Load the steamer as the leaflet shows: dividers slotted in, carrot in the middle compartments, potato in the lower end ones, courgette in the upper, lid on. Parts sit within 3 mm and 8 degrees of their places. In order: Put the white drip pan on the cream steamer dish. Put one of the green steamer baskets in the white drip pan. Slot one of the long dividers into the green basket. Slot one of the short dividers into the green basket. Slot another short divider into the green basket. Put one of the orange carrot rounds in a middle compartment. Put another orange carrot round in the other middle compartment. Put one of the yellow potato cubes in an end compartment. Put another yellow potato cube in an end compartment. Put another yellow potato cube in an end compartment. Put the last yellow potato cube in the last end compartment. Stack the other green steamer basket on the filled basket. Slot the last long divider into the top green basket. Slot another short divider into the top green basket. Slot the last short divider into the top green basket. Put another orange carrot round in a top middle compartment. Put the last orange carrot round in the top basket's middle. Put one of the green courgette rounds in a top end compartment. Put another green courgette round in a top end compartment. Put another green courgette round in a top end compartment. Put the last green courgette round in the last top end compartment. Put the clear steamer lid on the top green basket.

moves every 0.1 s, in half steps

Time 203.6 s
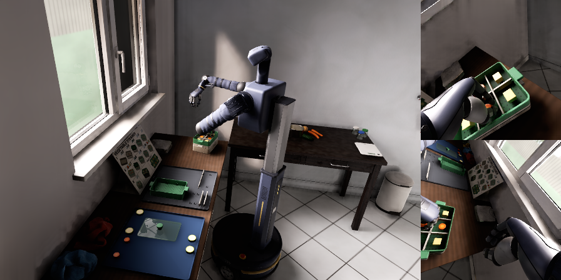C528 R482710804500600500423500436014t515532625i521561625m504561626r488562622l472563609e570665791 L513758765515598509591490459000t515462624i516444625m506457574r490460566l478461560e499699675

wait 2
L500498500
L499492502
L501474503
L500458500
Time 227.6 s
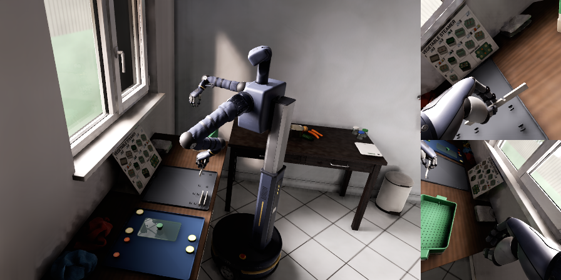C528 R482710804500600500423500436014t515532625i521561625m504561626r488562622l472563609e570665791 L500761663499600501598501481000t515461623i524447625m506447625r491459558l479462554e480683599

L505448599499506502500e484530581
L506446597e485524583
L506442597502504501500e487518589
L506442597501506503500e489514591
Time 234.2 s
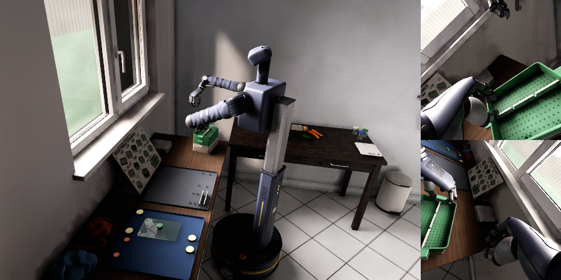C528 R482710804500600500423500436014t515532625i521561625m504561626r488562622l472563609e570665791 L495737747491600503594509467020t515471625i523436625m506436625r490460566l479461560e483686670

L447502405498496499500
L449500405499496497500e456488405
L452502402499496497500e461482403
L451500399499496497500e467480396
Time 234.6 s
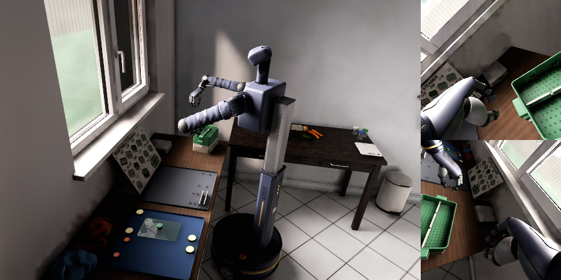C528 R482710804500600500423500436014t515532625i521561625m504561626r488562622l472563609e570665791 L484737725492600502595508470020t515471625i523436625m506436625r490460566l479461560e473684649

L450500397499496497500e475478391
L449500399499496497500e483474391
L450502403e491468394
L451502406498496499500e497464396
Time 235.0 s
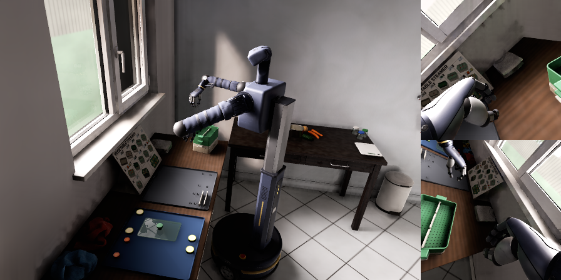C528 R482710804500600500423500436014t515532625i521561625m504561626r488562622l472563609e570665791 L473738703494600502596506472020t515471625i523436625m506436625r490460566l479461560e469679624

L451500406499496497500e507462397
L452498404499496497500e512456394
L453496400e520450395
L453496400501496498500e529448400
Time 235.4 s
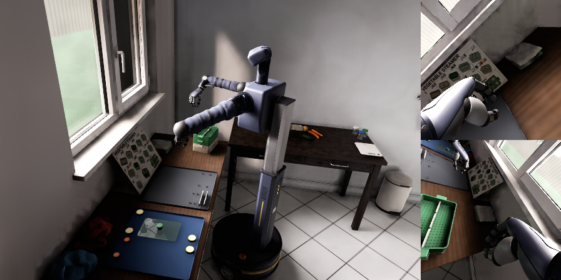C528 R482710804500600500423500436014t515532625i521561625m504561626r488562622l472563609e570665791 L463737681495600501597505474020t515471625i523436625m506436625r490460566l479461560e472669601

L455498401501496498500e535444406
L462504399499496497500
L473510396499496497500
L495516395500496500500
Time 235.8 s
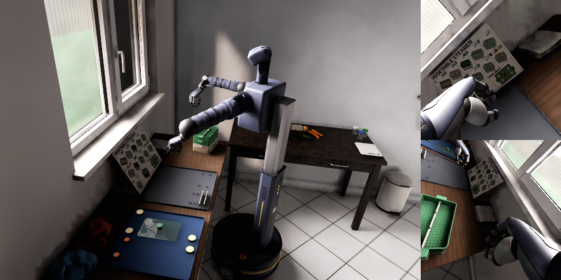C528 R482710804500600500423500436014t515532625i521561625m504561626r488562622l472563609e570665791 L456739659497600501597503478020t515471625i523436625m506436625r490460566l479461560e481657581

L516522396500496500500
L535528402499496497500
L549530411
L557532418501498498500
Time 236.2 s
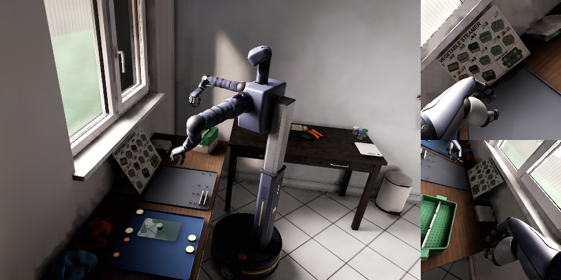C528 R482710804500600500423500436014t515532625i521561625m504561626r488562622l472563609e570665791 L464745638498600500598502480020t515471625i523436625m506436625r490460566l479461560e491647570

L561534419500496500500
L562534422498496499500
L562536422499498497500
L563536418501498498500
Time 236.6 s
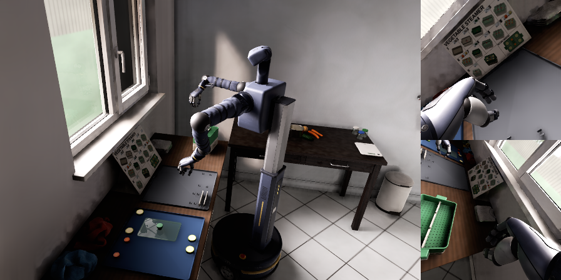C528 R482710804500600500423500436014t515532625i521561625m504561626r488562622l472563609e570665791 L476751622498600500598502482020t515471625i523436625m506436625r490460566l479461560e496642566

L564534416501498498500
L562532415
L561534419498498499500
L557536424
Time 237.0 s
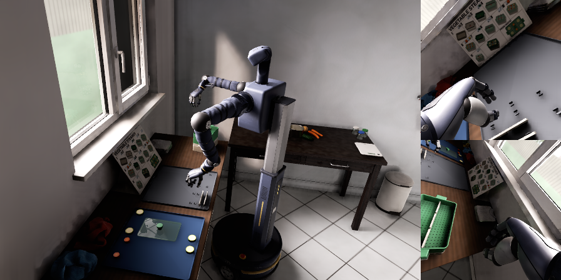C528 R482710804500600500423500436014t515532625i521561625m504561626r488562622l472563609e570665791 L492760602499600500599501483020t515471625i523436625m506436625r490460566l479461560e496642566

L552538431501498498500
L537534451501498498500
L522526472
L511516487
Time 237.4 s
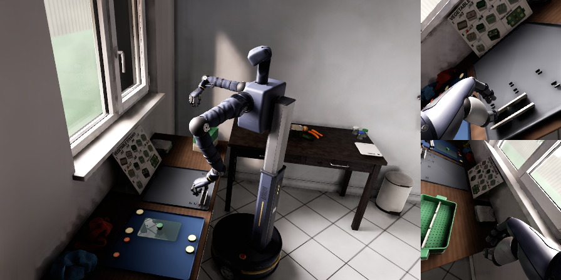C528 R482710804500600500423500436014t515532625i521561625m504561626r488562622l472563609e570665791 L499767592500600501599500484020t515471625i523436625m506436625r490460566l479461560e494648568

L504508495
hold
hold
L500500500
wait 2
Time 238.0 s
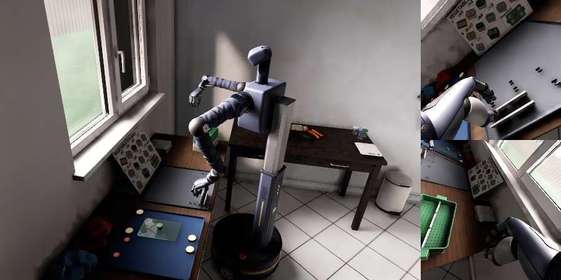C528 R482710804500600500423500436014t515532625i521561625m504561626r488562622l472563609e570665791 L499767592500600500599500484020t515471625i523436625m506436625r490460566l479461560e494649568

L502520501t500496499i500501500m500502500
L503538499t501490497i500504499m500504498r500500499l500500499
L501538498498498499500t500496499i500501500m500502499r501500500l500501500
L500530500t500492498i500504499m500504499r500500498l500500499
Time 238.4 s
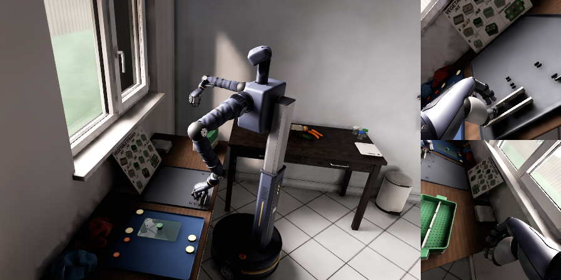C528 R482710804500600500423500436014t515532625i521561625m504561626r488562622l472563609e570665791 L500774592500600500599500485011t516464623i523438625m506439624r490460566l478461559e493656570

L500516500500500500500t501489496i499506498m499505498r500500497l501500497
Lt501486495i499507497m499507497
Lt500504502i500499501m500499501r500500502l500500501
Lt500501501i500500501m500500501r500500501l500500501
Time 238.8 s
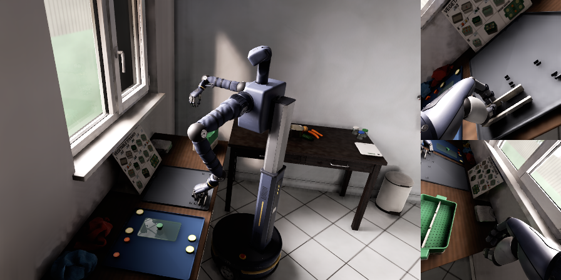C528 R482710804500600500423500436014t515532625i521561625m504561626r488562622l472563609e570665791 L500775592500600500599500485001t516458621i523442624m506442623r490460563l479461557e492658570

Lt501495498i500503499m500503499r500499498l500499499
Lt501487495i499507497m500507497r500500497
Li499506498r500500497
Lm500506498r500500497l501499498
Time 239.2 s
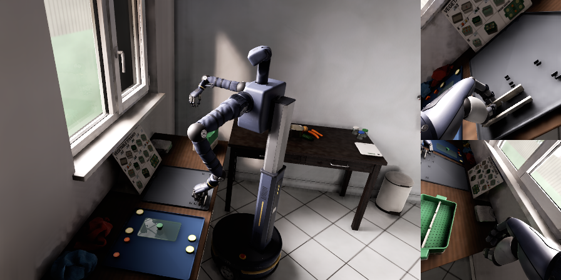C528 R482710804500600500423500436014t515532625i521561625m504561626r488562622l472563609e570665791 L500775592500600500599500485000t516458622i523443624m506443623r490460562l479460556e492658570

Ll501499498
Lr500500497l500499498
Li499506498r500499497l500500498
Ll500500498
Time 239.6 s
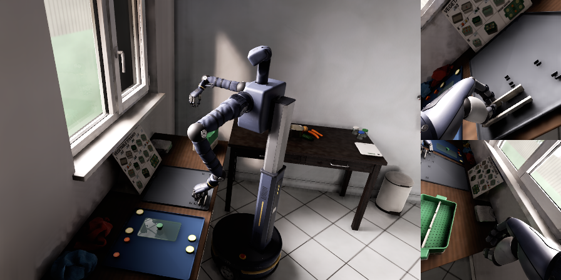C528 R482710804500600500423500436014t515532625i521561625m504561626r488562622l472563609e570665791 L500775592500600500599500485000t516458622i523444624m506444624r490459558l478459553e492658570

hold
Lt501489496r500499498l500499498
hold
hold
Lm499506497r499499500l501501501
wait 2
Lm500506498l501501501
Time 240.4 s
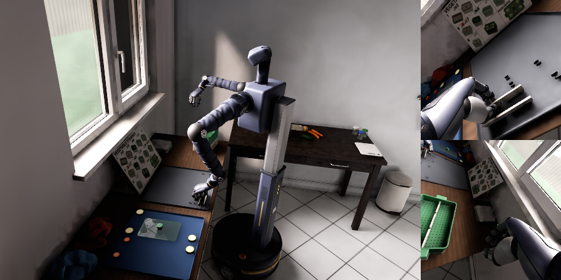C528 R482710804500600500423500436014t515532625i521561625m504561626r488562622l472563609e570665791 L500775592500600500599500485000t516458622i523444624m506444624r490458556l479459552e492658570

hold
Ll501501501
hold
hold
hold
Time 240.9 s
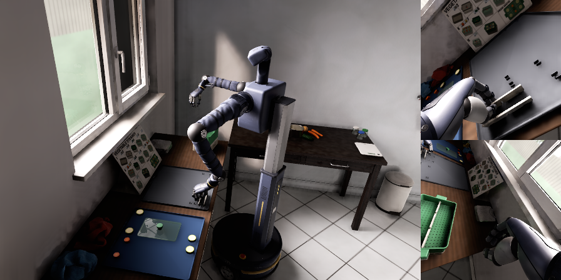C528 R482710804500600500423500436014t515532625i521561625m504561626r488562622l472563609e570665791 L500775592500600500599500485000t516458622i523444624m506444624r490457557l479460553e492658570

L501478504
L497456516500504500500
L482450540500512500500
L469450568500520500500
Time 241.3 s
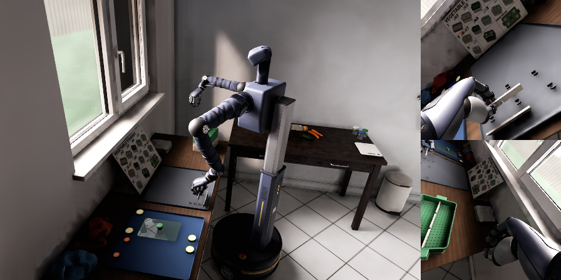C528 R482710804500600500423500436014t515532625i521561625m504561626r488562622l472563609e570665791 L497767598500600500598500479000t516458622i523444624m506444624r490457557l479460553e494650568

L464452583502524501500
L462454589502524501500
L460456588502524501500
L459456585502526501500
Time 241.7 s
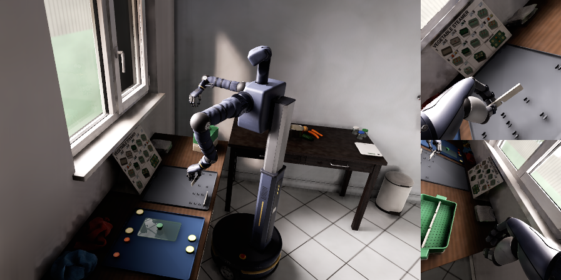C528 R482710804500600500423500436014t515532625i521561625m504561626r488562622l472563609e570665791 L488757617500600500592501461000t516458622i523444624m506444624r490457557l479460553e496642567

L459456585501526503500
L460458588501526503500
L463462591502526501500
L469462593502528501500
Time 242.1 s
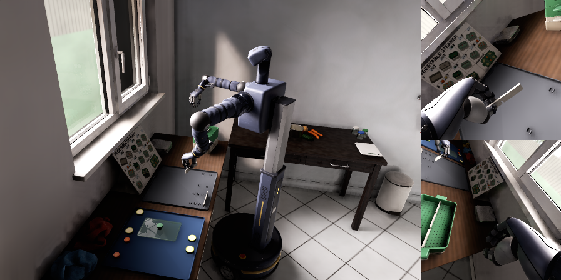C528 R482710804500600500423500436014t515532625i521561625m504561626r488562622l472563609e570665791 L481749634499600501584501445000t516458622i523444624m506444624r490457557l479460553e496641567

L477466596502530501500
L487472601502530501500
L499478605501532503500
L507482606501532503500
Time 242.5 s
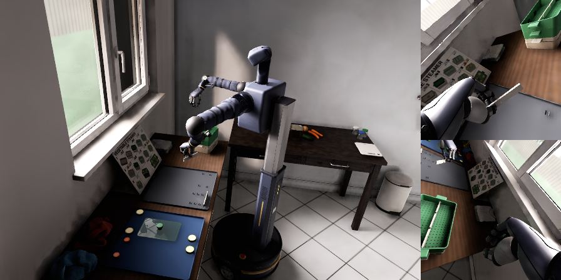C528 R482710804500600500423500436014t515532625i521561625m504561626r488562622l472563609e570665791 L478742660498600502566503425000t516458622i523444624m506444624r490457557l479460553e490649571

L514486604500532500500
L517488601500534500500
L520490604502534501500
L522490606504534501500e457548572
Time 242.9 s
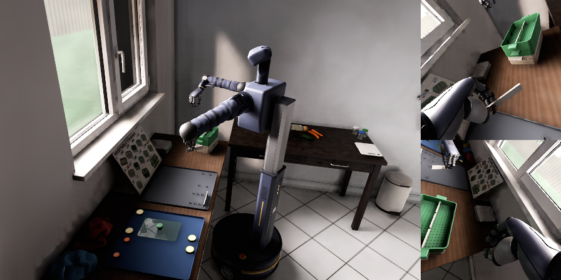C528 R482710804500600500423500436014t515532625i521561625m504561626r488562622l472563609e570665791 L482740683499600503545503411000t516458622i523444624m506444624r490457557l479460553e482662582

L522490606502534501500e456542580
L522490604502534501500e458534587
L523490602502532501500
L521488602502532501500
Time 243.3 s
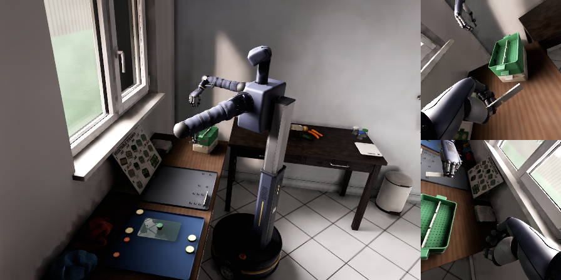C528 R482710804500600500423500436014t515532625i521561625m504561626r488562622l472563609e570665791 L486738703500600504524504403000t516458622i523444624m506444624r490457557l479460553e472670602

L520490599503534499500
L517492601503534499500
L519492601502532501500
L521492602502532501500e484488606
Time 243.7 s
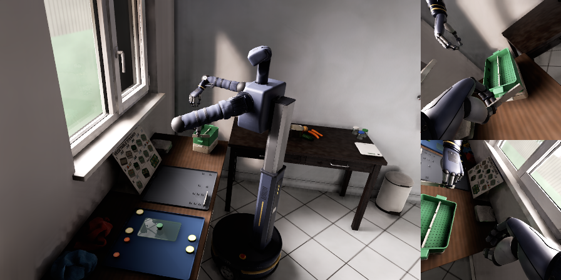C528 R482710804500600500423500436014t515532625i521561625m504561626r488562622l472563609e570665791 L491736728501600505496505400000t516458622i523444624m506444624r490457557l479460553e467672624

L520490604503532499500
L520490604503532499500
L522494598502532501500
L519496589502530501500
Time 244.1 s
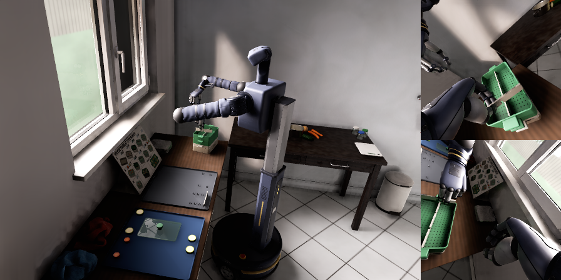C528 R482710804500600500423500436014t515532625i521561625m504561626r488562622l472563609e570665791 L495734751503600505471506404000t516458622i523444624m506444624r490457557l479460553e466668648

L513504563503522499500
L507510536503512499500
L504508514
L501502504502502501500
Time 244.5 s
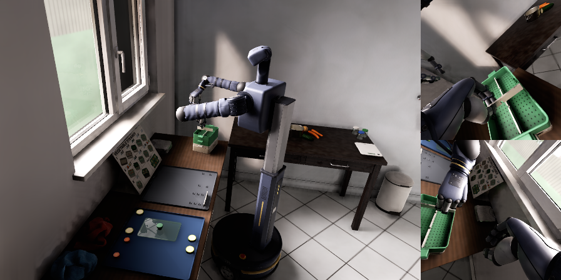C528 R482710804500600500423500436014t515532625i521561625m504561626r488562622l472563609e570665791 L497736758504600506464507407000t516458622i523444624m506444624r490457557l479460553e469670658

hold
hold
L500498500
hold
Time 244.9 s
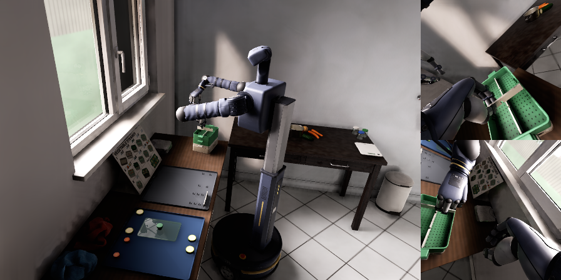C528 R482710804500600500423500436014t515532625i521561625m504561626r488562622l472563609e570665791 L497736758504600506463507407000t516458622i523444624m506444624r490457557l479460553e469670658

hold
hold
L499502496514504503500
L496506492523506506500
L496512492518504504500
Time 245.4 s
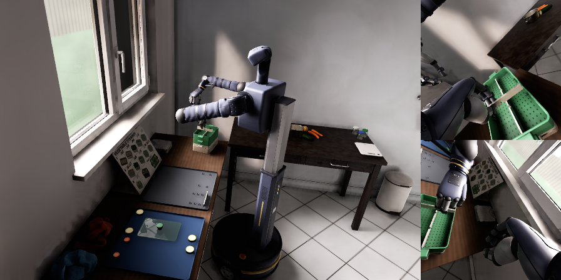C528 R482710804500600500423500436014t515532625i521561625m504561626r488562622l472563609e570665791 L496736758502599515461514409000t516458622i523444624m506444624r490457557l479460553e469672654

L501514496
L504514499
L507510498
L505508497
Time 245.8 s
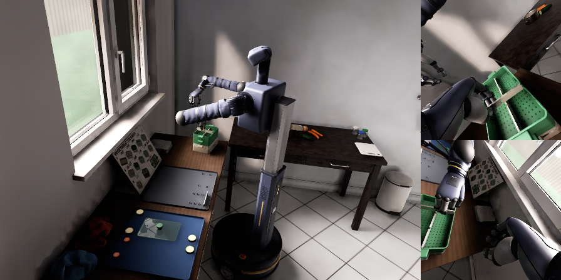C528 R482710804500600500423500436014t515532625i521561625m504561626r488562622l472563609e570665791 L497739758502598518460517410000t516458622i523444624m506444624r490457557l479460553e469674653

L501510498
L498510499499500497500
L497510501
L499506502
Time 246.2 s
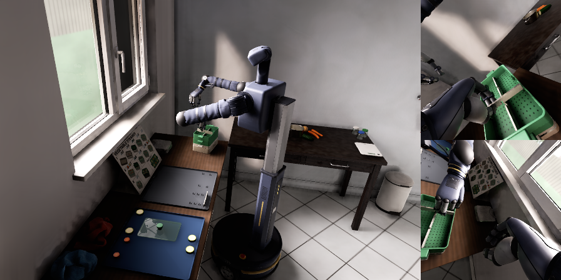C528 R482710804500600500423500436014t515532625i521561625m504561626r488562622l472563609e570665791 L497741757503598517460517410000t516458622i523444624m506444624r490457557l479460553e470676653

hold
L500500500
hold
hold
L502502501500502500500
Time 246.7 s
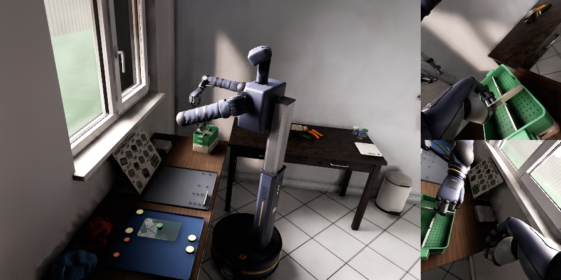C528 R482710804500600500423500436014t515532625i521561625m504561626r488562622l472563609e570665791 L496742758503598517460517410000t516458622i523444624m506444624r490457557l479460553e470676653

L502504501499504502500
L502506501e500494506
L501508498
L498510499
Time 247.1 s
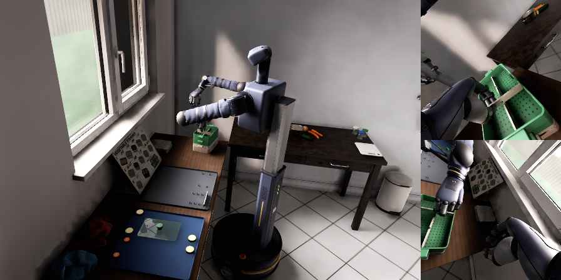C528 R482710804500600500423500436014t515532625i521561625m504561626r488562622l472563609e570665791 L497743758502599517458516411000t516458622i523444624m506444624r490457557l479460553e470675654

L498512499499500497500
L500514500497500495500
L500518500496500492500
L499518502
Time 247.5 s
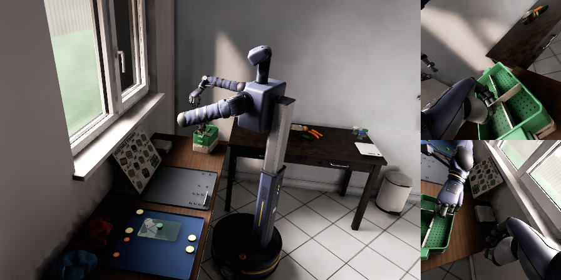C528 R482710804500600500423500436014t515532625i521561625m504561626r488562622l472563609e570665791 L497746758506599515459516410000t516458622i523444624m506444624r490457557l479460553e472678655

L499514502
L499508502501498498500
L500504500
L498500499500500500500
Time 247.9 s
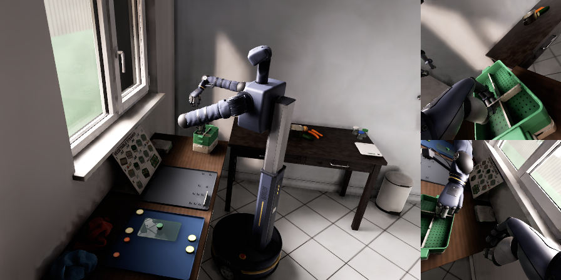C528 R482710804500600500423500436014t515532625i521561625m504561626r488562622l472563609e570665791 L496748758507599515460517410000t516458622i523444624m506444624r490457557l479460553e473680655

hold
hold
hold
Lt500494498i500503499m500503499l500501501
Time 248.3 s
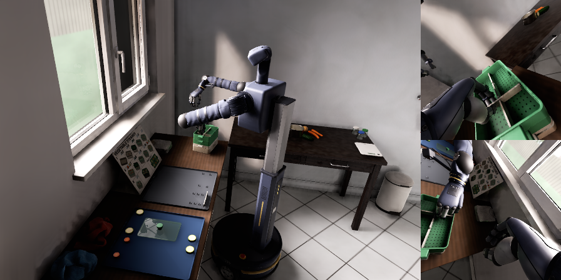C528 R482710804500600500423500436014t515532625i521561625m504561626r488562622l472563609e570665791 L496748758507599515460517410000t516458622i523444624m506444624r490457557l479460553e472680655

Lt499500500i500501500m500501500l500500501
Lt500502500i500498500m500498500l500499500
Lt500503500i500497500m500497500l500499500
L500502500t500503500i500496500m500496500
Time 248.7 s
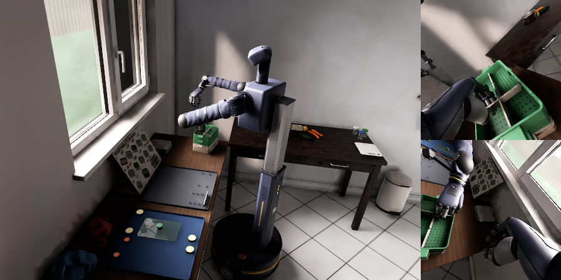C528 R482710804500600500423500436014t515532625i521561625m504561626r488562622l472563609e570665791 L496748758507599515460517410004t516460622i523442624m506442624r490457557l478460553e472680655

Lt500503500m500496500
Lt500505501m500496500r500502503l501500502
Lt500506501i500498500m500497500r501503504l500500503
Lt500506502i501498501m500497501r500502506l500500503
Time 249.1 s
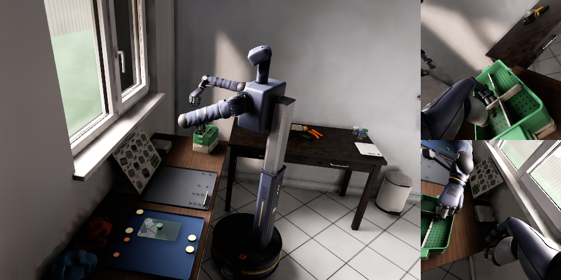C528 R482710804500600500423500436014t515532625i521561625m504561626r488562622l472563609e570665791 L496749758507599515460517410011t515464623i523439625m506438624r490458558l478460554e473680655

Li501498501r500501505l500500503
Lt500503501i501498501r500500504
Li500499500r500499503
L501486498r500500502l501500501
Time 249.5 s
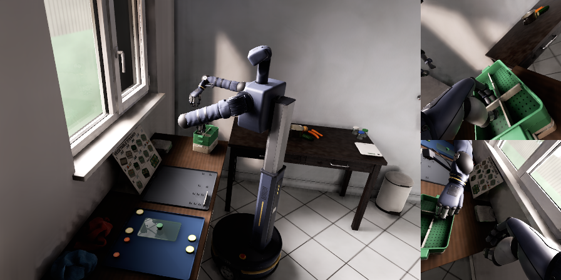C528 R482710804500600500423500436014t515532625i521561625m504561626r488562622l472563609e570665791 L496749758507599515460517410019t515470624i524436626m506436625r490460564l478460557e473680655

L503464499r500500502
L498450487500496500500
L490450465500490500500l500501501e471458461
L483466437497480501500e470462437
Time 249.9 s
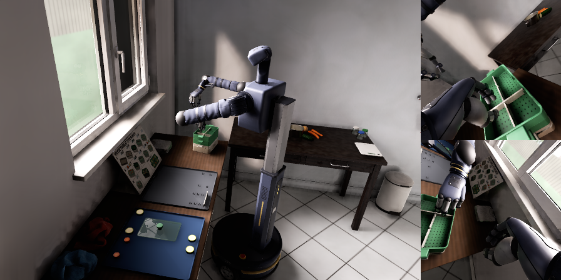C528 R482710804500600500423500436014t515532625i521561625m504561626r488562622l472563609e570665791 L495739755506599515463517409019t515470624i524436625m506436625r490460566l479460558e468673651

L477486412496472501500
L477498399496466499500l501500501
L477502398498464499500
L475504399497466501500
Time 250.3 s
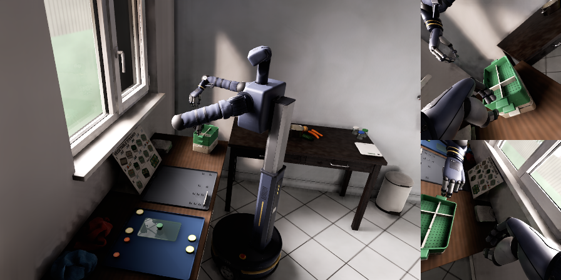C528 R482710804500600500423500436014t515532625i521561625m504561626r488562622l472563609e570665791 L490738734502599514486515402019t515470624i524436625m506436625r490460566l479461559e466673628

L473504398496466501500
L473504398496466499500
L473506398496466499500
L473506398496466499500
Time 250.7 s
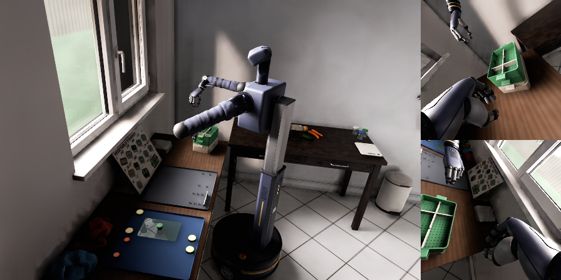C528 R482710804500600500423500436014t515532625i521561625m504561626r488562622l472563609e570665791 L484739711499599512512512401019t515470624i524436625m506436625r490460566l479461560e472673605

L473506396496466499500
L473504396496466501500
L471504398496466501500
L470504399496466499500
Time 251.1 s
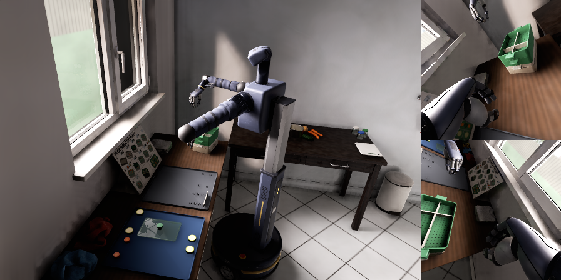C528 R482710804500600500423500436014t515532625i521561625m504561626r488562622l472563609e570665791 L478739688496600509538510408019t515470624i524436625m506436625r490460566l479461560e480666585

L472500400496466499500
L477500399496466499500
L477504398497466497500
L483508398497466497500
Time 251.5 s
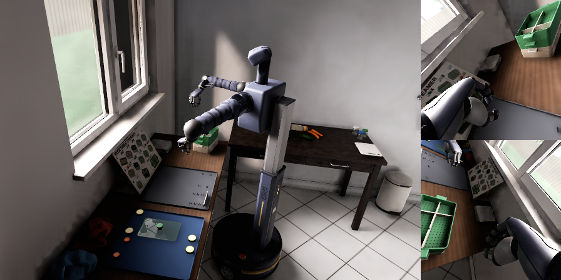C528 R482710804500600500423500436014t515532625i521561625m504561626r488562622l472563609e570665791 L473740668496600506558508419019t515470624i524436625m506436625r490460566l479461560e489653573

L496514398497466497500
L509518398498466499500
L520522401498468499500
L532526405499470497500
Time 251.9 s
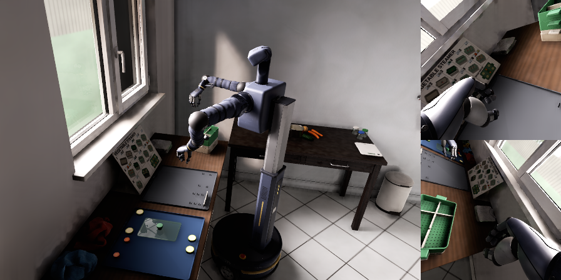C528 R482710804500600500423500436014t515532625i521561625m504561626r488562622l472563609e570665791 L473743645496600503577506436019t515470624i524436625m506436625r490460566l479461560e494641568

L541532408499472497500
L551534411497476497500
L554536415497476497500
L555538417499476497500
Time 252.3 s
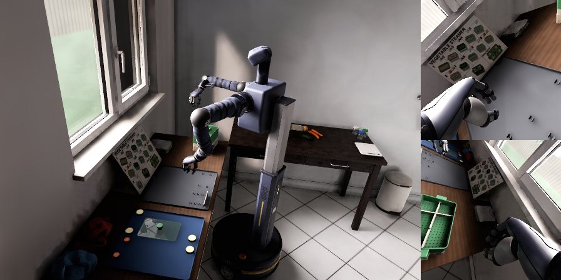C528 R482710804500600500423500436014t515532625i521561625m504561626r488562622l472563609e570665791 L484751623497600501589503455019t515470624i524436625m506436625r490460566l479461560e496637567

L556538420499478497500
L556536420499478497500
L556536420499476497500
L554538421499476497500
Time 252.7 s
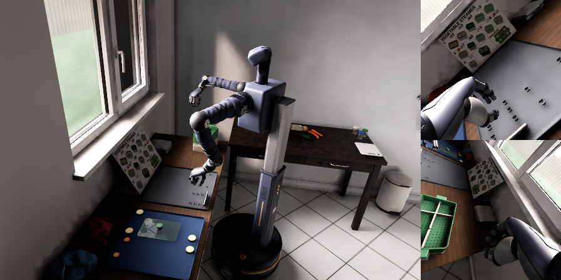C528 R482710804500600500423500436014t515532625i521561625m504561626r488562622l472563609e570665791 L496759605499600501596501471019t515470624i524436625m506436625r490460566l479461560e495642567

L552538425499478497500
L543534441498484499500
L529528463498490499500
L515518480
